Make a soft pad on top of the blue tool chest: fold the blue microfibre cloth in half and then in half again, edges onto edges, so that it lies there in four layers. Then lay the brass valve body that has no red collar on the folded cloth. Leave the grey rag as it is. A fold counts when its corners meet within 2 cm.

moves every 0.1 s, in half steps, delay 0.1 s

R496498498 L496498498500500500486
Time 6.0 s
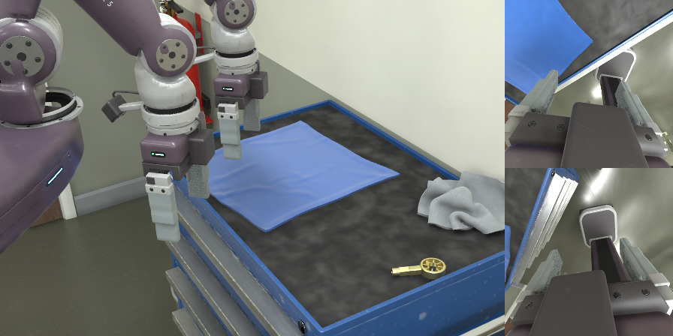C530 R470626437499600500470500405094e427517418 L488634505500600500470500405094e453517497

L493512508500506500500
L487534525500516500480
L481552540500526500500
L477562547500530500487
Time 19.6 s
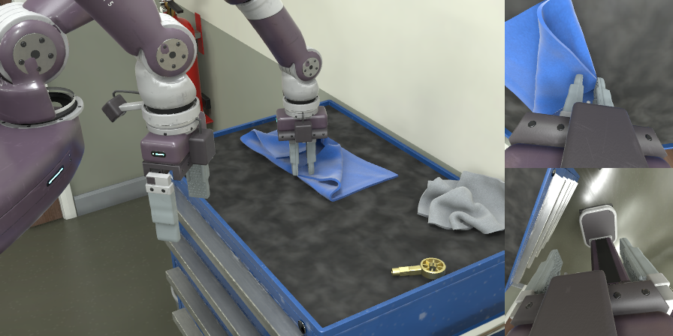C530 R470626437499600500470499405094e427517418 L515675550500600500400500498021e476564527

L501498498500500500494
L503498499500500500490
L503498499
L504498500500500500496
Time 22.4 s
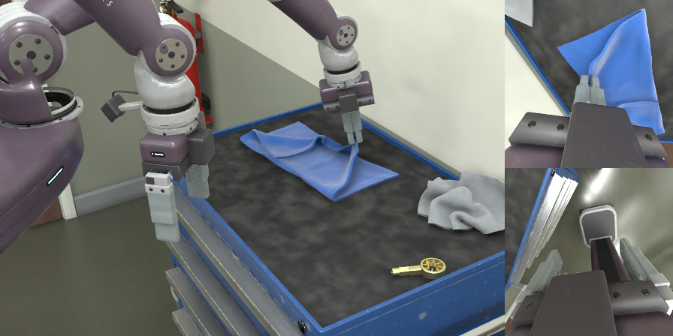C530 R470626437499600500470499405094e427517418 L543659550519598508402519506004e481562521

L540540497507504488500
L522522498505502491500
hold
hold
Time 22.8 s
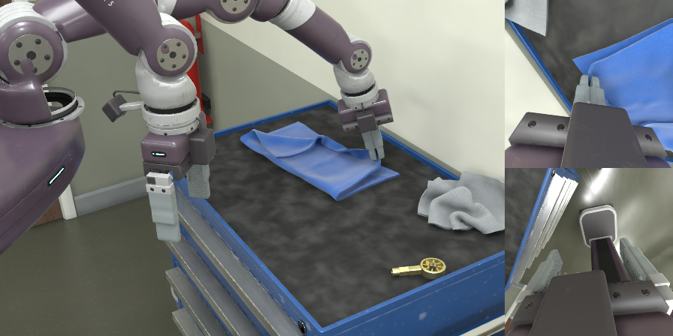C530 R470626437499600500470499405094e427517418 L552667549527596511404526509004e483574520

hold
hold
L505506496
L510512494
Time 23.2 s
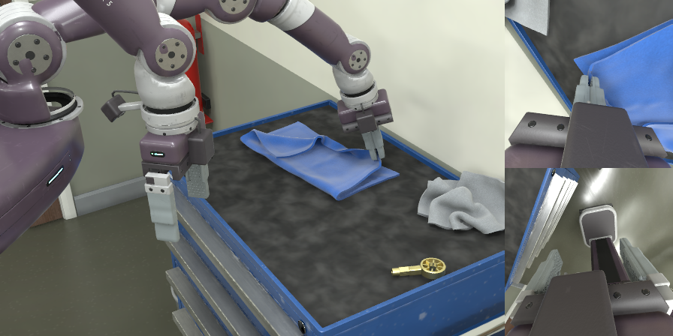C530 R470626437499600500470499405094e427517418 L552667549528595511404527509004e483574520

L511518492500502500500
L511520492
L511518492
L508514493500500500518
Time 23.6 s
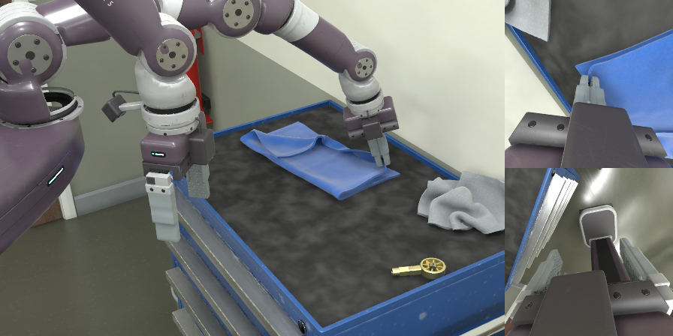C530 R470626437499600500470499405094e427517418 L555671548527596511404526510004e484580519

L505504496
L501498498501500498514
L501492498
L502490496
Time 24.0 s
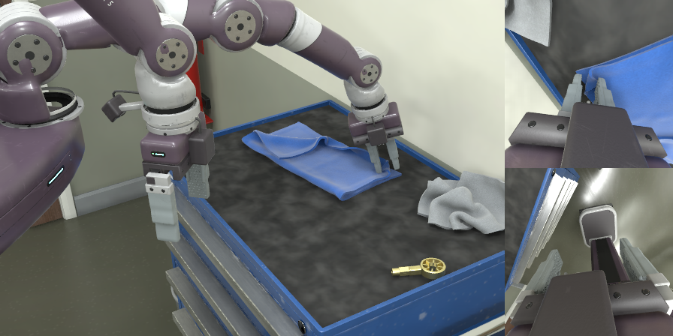C530 R470626437499600500470499405094e427517418 L557673548527596511404526510024e485585518

hold
hold
hold
L490468501497494501503
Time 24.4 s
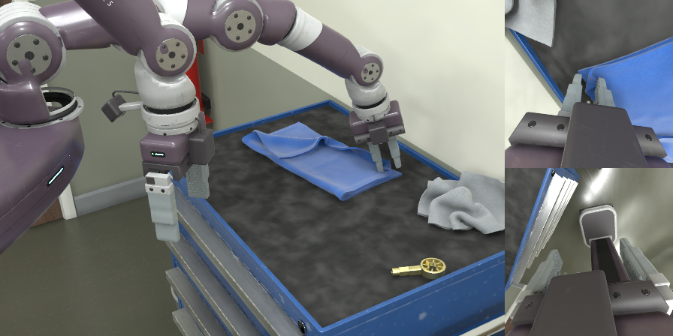C530 R470626437499600500470499405094e427517418 L558672547528595511404527510024e485585518

L481442506496486503508
L463442509496476503500
L448460513494470503503
L443474512493466505500
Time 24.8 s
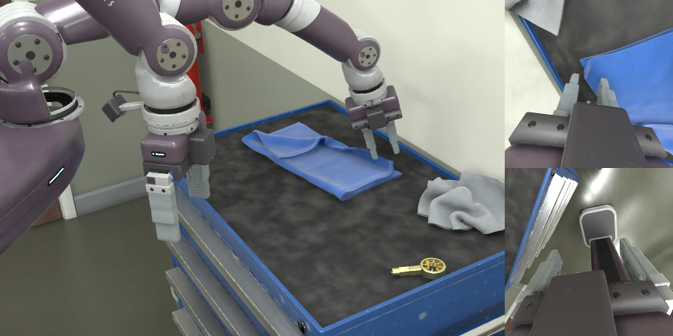C530 R470626437499600500470499405094e427517418 L554664549526596512403526500032e484574519

L445486513492464507503
L445492513492464507500
L448494513493464505503
L448494513493466505500
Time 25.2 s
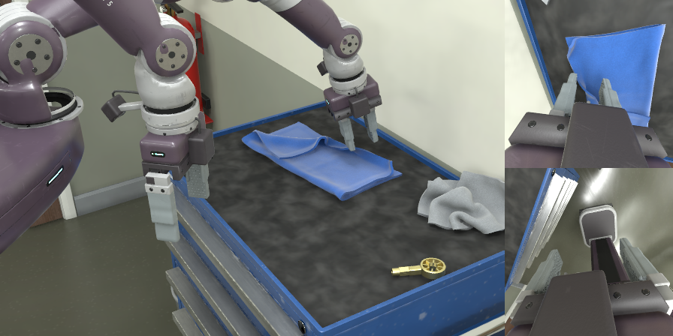C530 R470626437499600500470499405094e427517418 L543661552520597512406522474038e481564521

L448494513493466505500
L446496512492466507500
L447498514492466507500
L451500514493466505500
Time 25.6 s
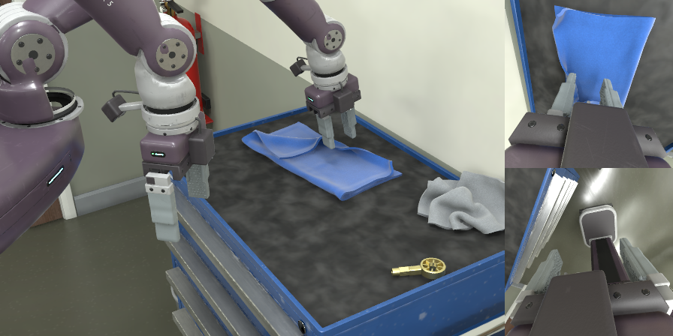C530 R470626437499600500470499405094e427517418 L534661555514598511414518452041e478559524

L448502515493466505505
L448502515493466505500
L450502516494466506497
L451506514494466506500
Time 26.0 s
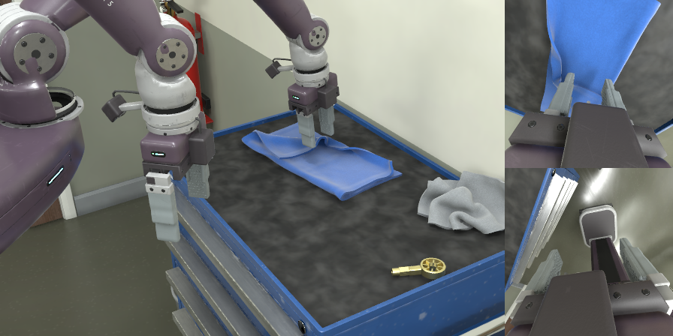C530 R470626437499600500470499405094e427517418 L522661559508599507431511429046e474557527

L450508516493466505500
L448516515493466505500
L448522515493466505500
L454530514494468503500
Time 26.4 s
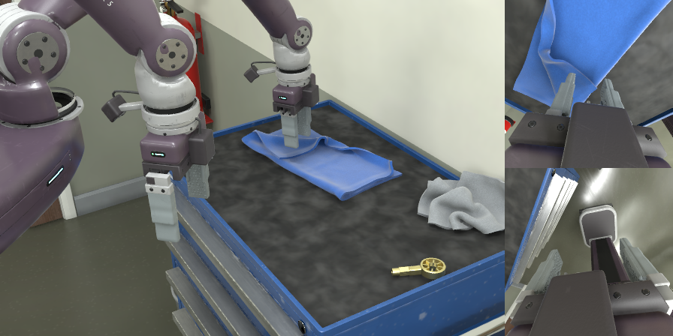C530 R470626437499600500470499405094e427517418 L512664562503600504451504413043e471557532

L461532513496474503500
L477520508496486503500
L490504501499496502500
L496496498
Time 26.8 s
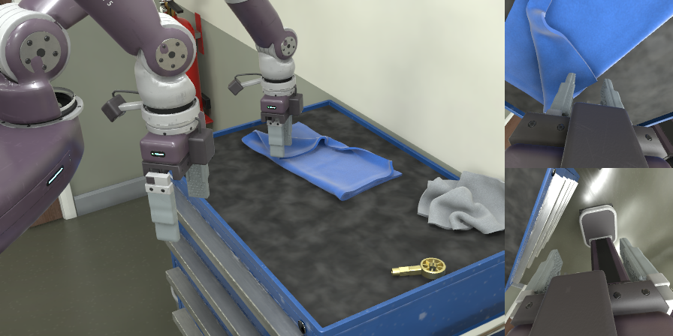C530 R470626437499600500470499405094e427517418 L504670565500600500468500405043e469561536

hold
L499498497500500500478
L501502498
L501506498
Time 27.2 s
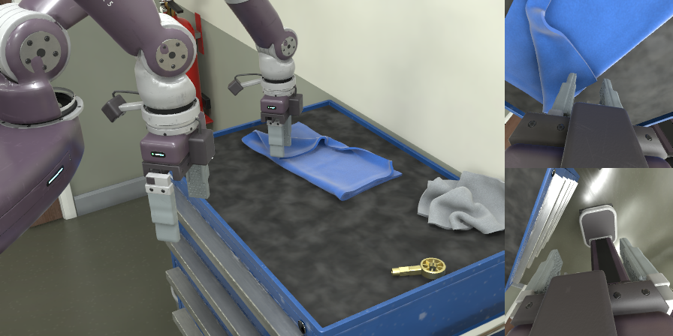C530 R470626437499600500470499405094e427517417 L504670565500600500468500405025e469561536

L502508496
L502508496
L502506496501500498500
L502506496
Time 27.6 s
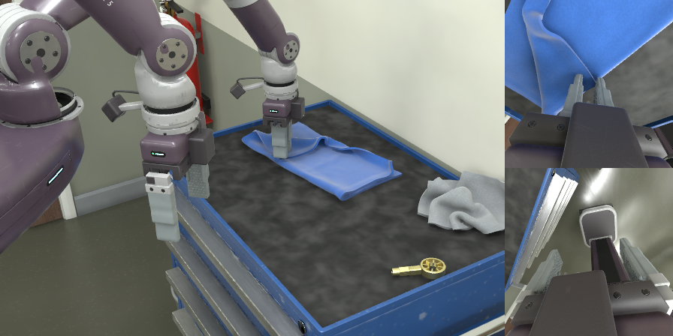C530 R470626437499600500470499405094e427517418 L505672565499600500468500405021e470563536

L499508497
L499510497
L498510499
L498508499
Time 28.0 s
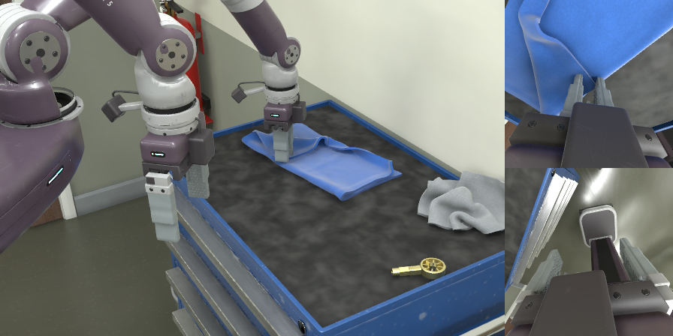C530 R470626437499600500470499405094e427517418 L506674565500600500468500405021e470565536

L498498499
hold
L496498498
hold
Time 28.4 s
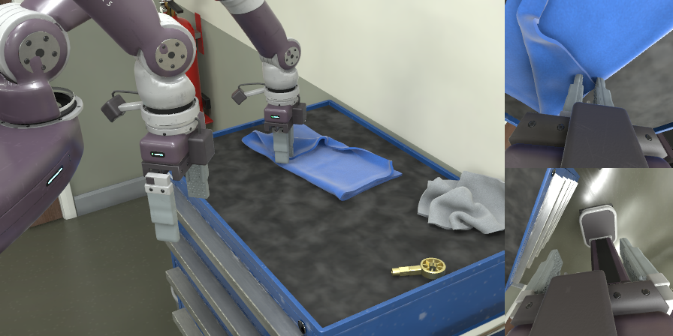C530 R470626437499600500470499405094e427517418 L506675565500600500468500405021e470565536

hold
hold
L499498502500500500495
L500498504500500500490
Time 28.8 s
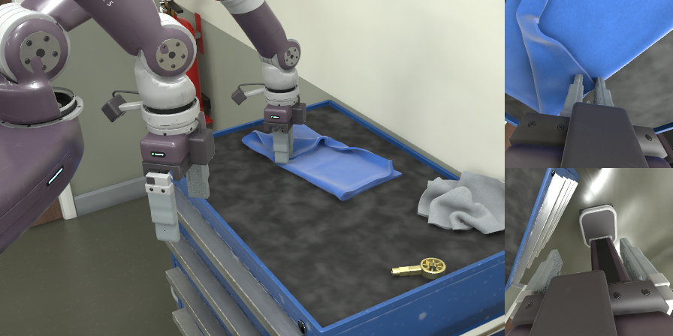C530 R470626437499600500470499405094e427517418 L506675565500600500468500405019e470565536

L500498504
L500498504500500500496
L499498506
L499498506500500500495
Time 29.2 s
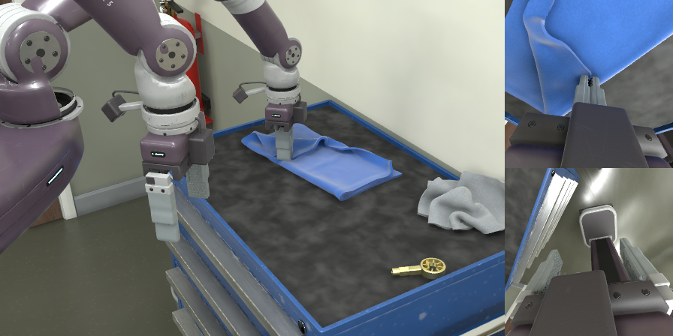C530 R470626437499600500470499405094e427517418 L507675566500600500468500405005e470566536

L500496504
L500496504
hold
L497496501
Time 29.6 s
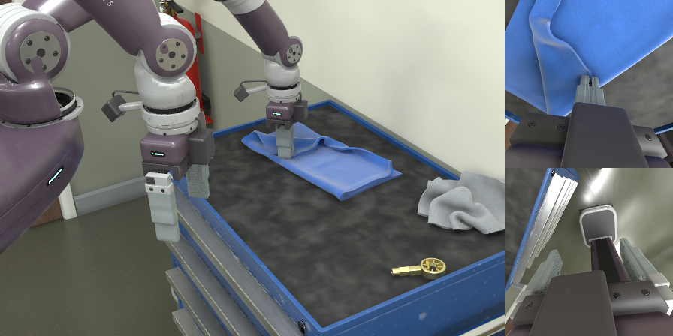C530 R470626437499600500470499405094e427517418 L507674567500600500468500405003e470567537

L498494499
L497488501
L502472513
L505462521
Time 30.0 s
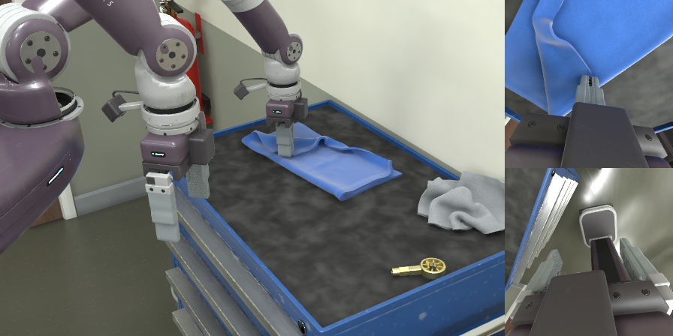C530 R470626437499600500470499405094e427517418 L507673568500600500468500405003e470566537

L503472515
L500488504
hold
hold
L505482516505498496500
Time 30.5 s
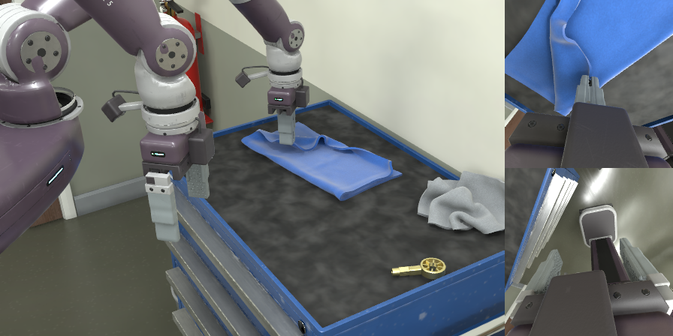C530 R470626437499600500470499405094e427517418 L508668571500600500468500405003e469564538

L509464537509496491500
L517448557512496486500
L521448571517496482500
L525480580518494483500
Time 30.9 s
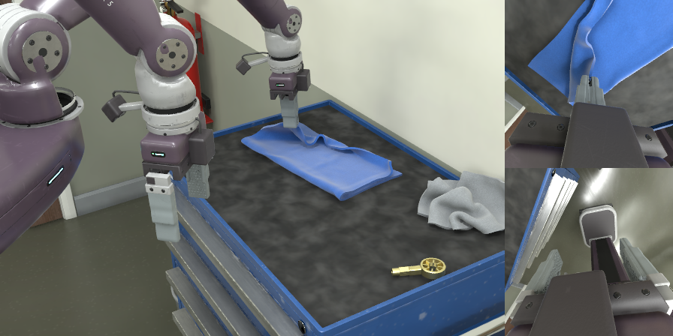C530 R470626437499600500470499405094e427517418 L511661580507600507471509405003e467561539

L526518578518494483500
L523542567517494486500
L519544553513496489500
L507526529508498493500
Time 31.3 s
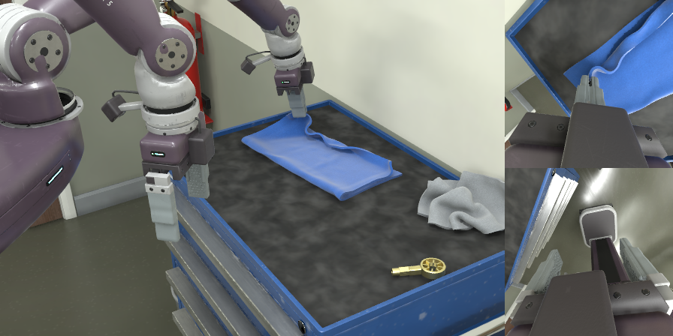C530 R470626437499600500470499405094e427517417 L517665596516597518476522405003e466569543

L500508509
hold
hold
hold
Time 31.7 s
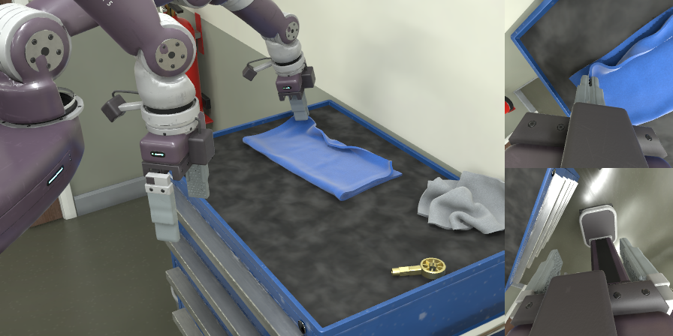C530 R470626437499600500470499405094e427517417 L518667598519596521477525406003e466574545

L496498498
hold
L498502504
L501510510
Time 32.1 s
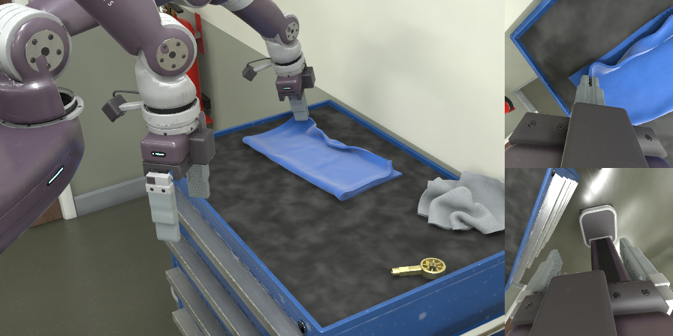C530 R470626437499600500470499405094e427517417 L518668598519596521477525406003e466574545

L502516513
L504520514501498498500
L503518511
L502516508501500498519
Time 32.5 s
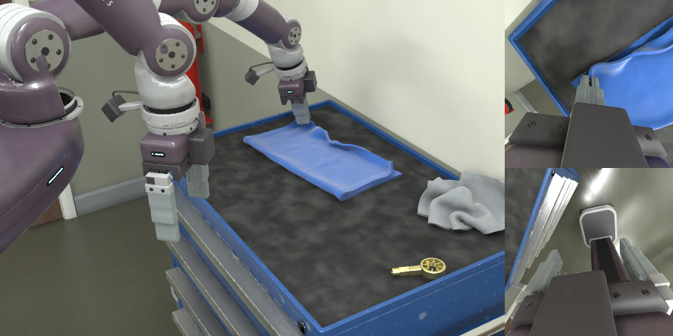C530 R470626437499600500470499405094e427517417 L519672601518596520478524406003e466581546

L501506507
L498500504500500500518
L497492501
L498492504
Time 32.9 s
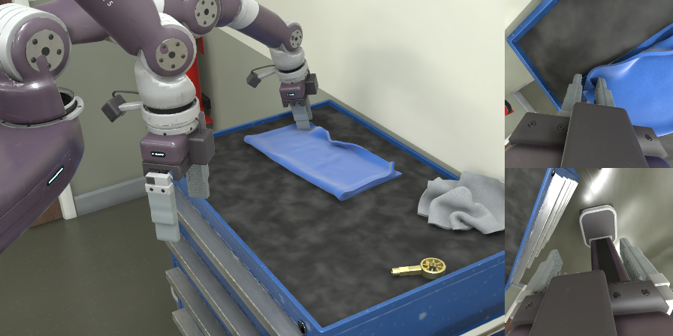C530 R470626437499600500470499405094e427517417 L519673603518596520478524406024e466587546

hold
L496496500
hold
hold
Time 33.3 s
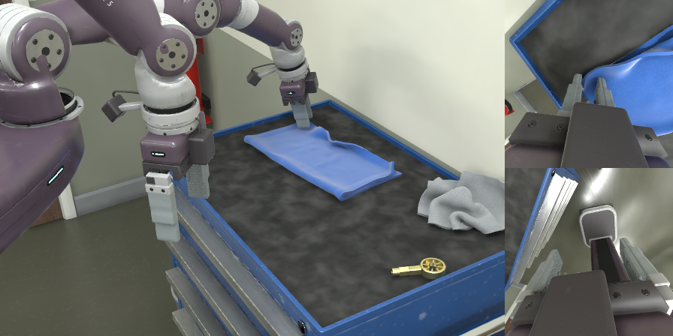C530 R470626437499600500470499405094e427517417 L519673604518596520478524406024e466588546

hold
hold
L497496496
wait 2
L492476498498492499503
L487456500496482500508
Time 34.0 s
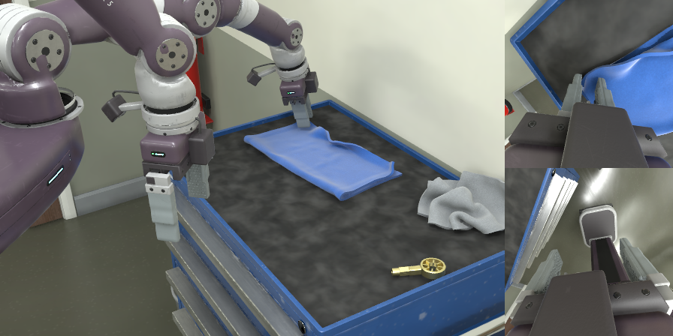C530 R470626437499600500470499405094e427517417 L519672603518596520478524405024e466587546

L481456494493472501500
L477468488490468501506
L475478487490466501500
L475486487489464503506
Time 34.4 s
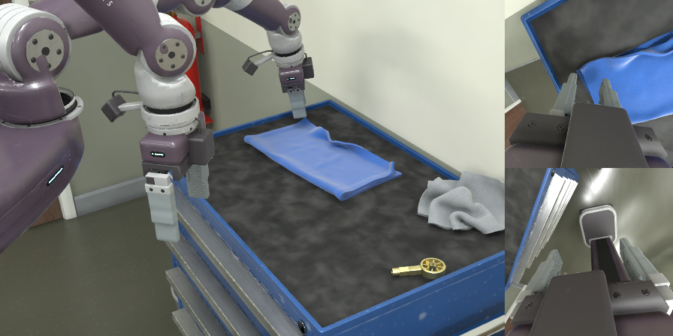C530 R470626437499600500470499405094e427517417 L516664602514597518498519402038e465578546

L475494487489464503500
L476498489490464501505
L474504488488464500500
L474508488488466500500
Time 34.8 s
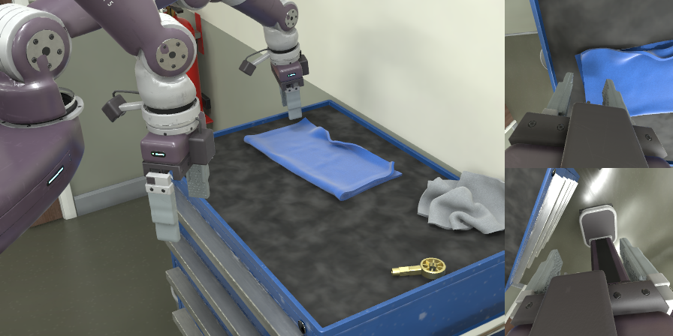C530 R470626437499600500470499405094e427517417 L512664601509599514522512403049e465575547

L473516487490466501500
L473520487490466501500
L475522487490468501500
L479520489493474501500
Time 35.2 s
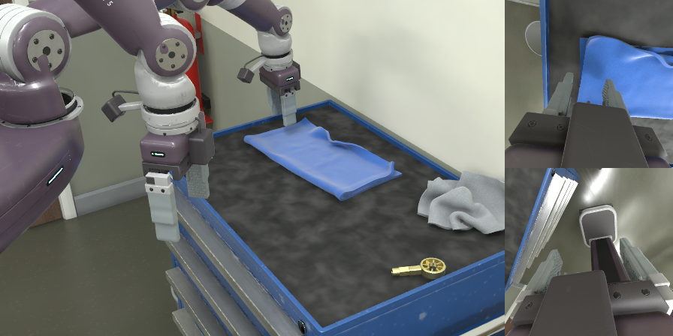C530 R470626437499600500470499405094e427517417 L506668598505600507549504413049e463577548

L486512492496484500500
hold
L496498498500500500500
hold
L501496494500500500495
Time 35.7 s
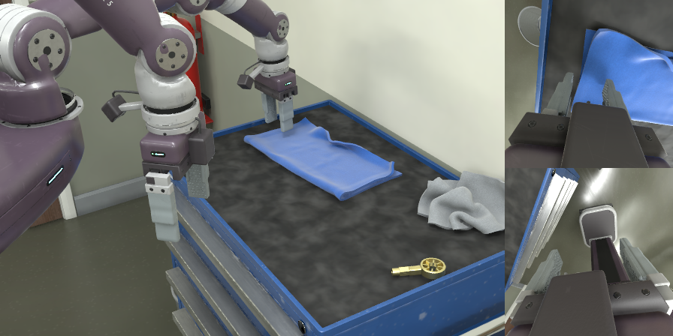C530 R470626437499600500470499405094e427517417 L504671597504600505557502418049e463579548

L515498472499500502500
L532500445498500504492
L543500430496500503500
L547502426496500503494
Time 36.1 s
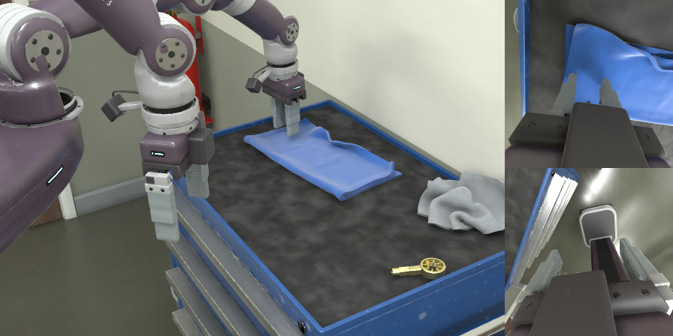C530 R470626437499600500470499405094e427517417 L510671590503600504557502418039e466578546

L547504426
L544504431497500501495
L542508439
L541512450
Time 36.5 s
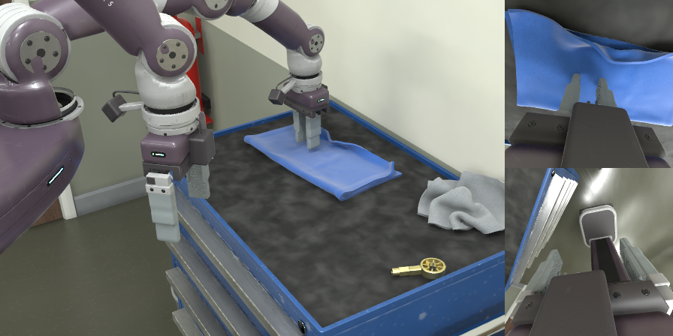C530 R470626437499600500470499405094e427517418 L520673575501600502557501418028e473577538

L541510475503502495500
L542504498507502488500
L541500513509500484500
L541496525510500482497
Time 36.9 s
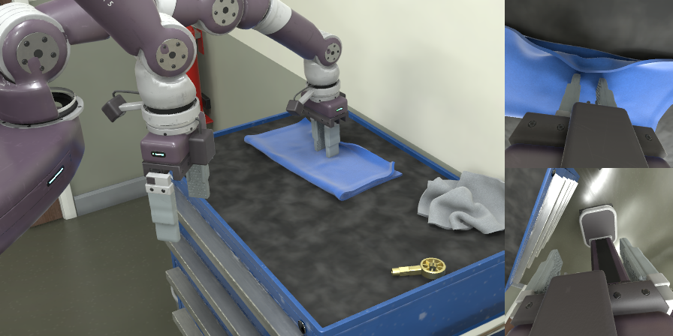C530 R470626437499600500470499405094e427517418 L530675570506600505557501418028e476583533

L539494528512500482500
L539494528512500482500
L538492527513500480500
L533488527513500480506
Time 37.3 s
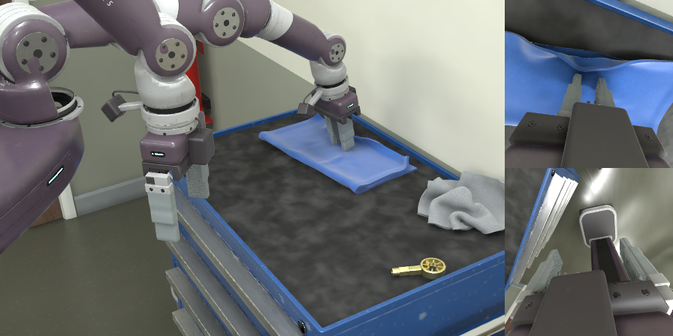C530 R470626437499600500470499405094e427517418 L539674576518597513557500418025e477588533

L514468528
L486454529503500499507
L451462532498500508500
L420482534491500516506
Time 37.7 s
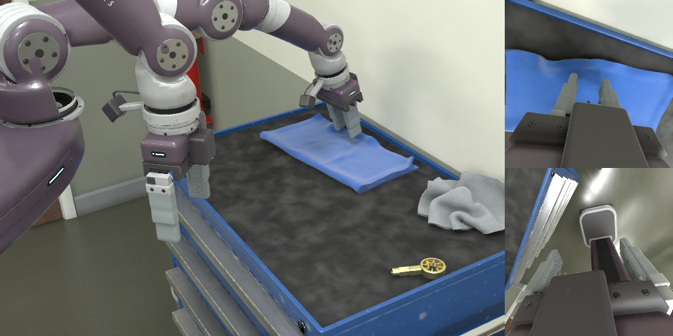C530 R470626437499600500470499405094e427517418 L540668583524596517557501418037e476586535

L405494537489498519500
L401498535490498518503
L405506533491500516500
L409512530491500513503
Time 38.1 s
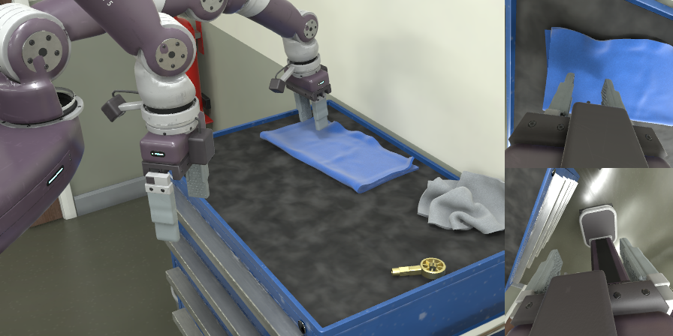C530 R470626437499600500470499405094e427517418 L521668591512599511557502418046e470579542

L415514527492500511500
L426510523493500508500
L455506512497500505500
L483500502
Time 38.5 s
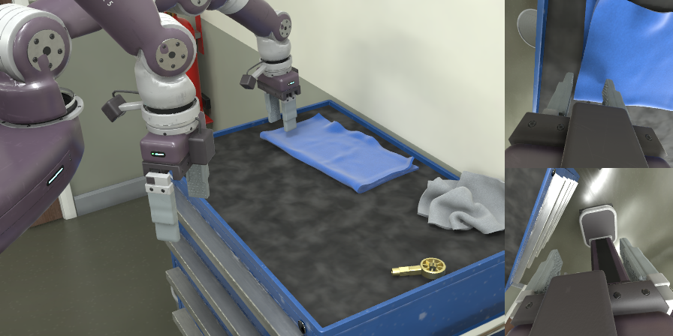C530 R470626437499600500470499405094e427517417 L505671597505600505557501418049e463579548

hold
hold
hold
hold
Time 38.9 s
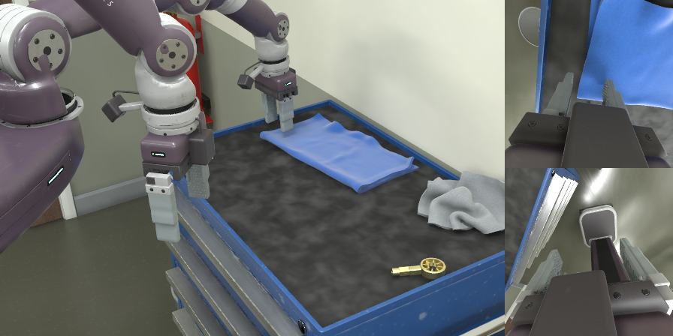C530 R470626437499600500470499405094e427517417 L504671597504600505557502418049e463579548

L512498507502498492494
L527498513502496483485
L539500517503496477500
L542504518504498475500
L537508516505498482500
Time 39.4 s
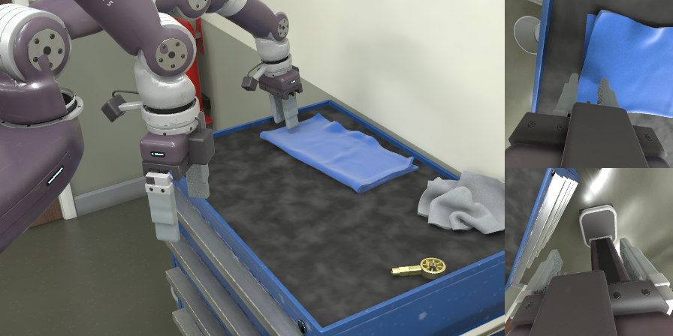C530 R470626437499600500470499405094e427517417 L510671600514599507558497419034e462581549

L528512511503498490500
L515508506
L504502502
hold
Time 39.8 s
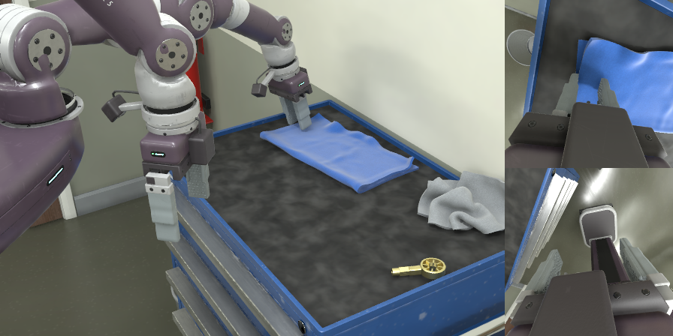C530 R470626437499600500470499405094e427517417 L517674603522597509559494419034e462590549

hold
hold
L496502495501502498500
L497506494
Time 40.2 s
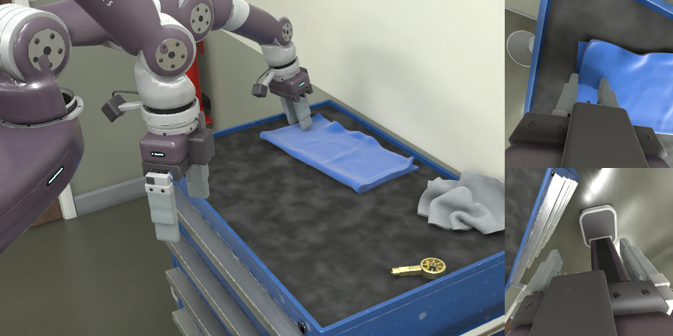C530 R470626437499600500470499405094e427517417 L517674603522597509559494419034e462591549

L497508494501500498500
L496510495
L496510495
L496514495
